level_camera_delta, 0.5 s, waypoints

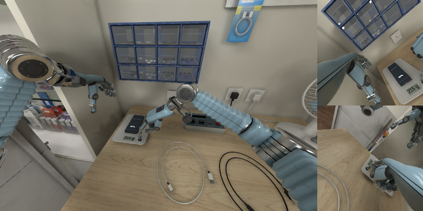R -14 371 354, 22 98 3, -97 21 14, 0, tips 34 119 85, 32 166 127, 6 62 69, -9 58 64, -21 58 56. L -230 219 388, 0 100 0, -15 0 -99, 108, tips 16 -23 126, 25 -155 127, 6 -155 127, -11 -156 122, -28 -156 103. Camera 433, 0 53 85, 100 0 0

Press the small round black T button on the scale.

R500511499t500500500i500501500m500500501r499501499l501500501
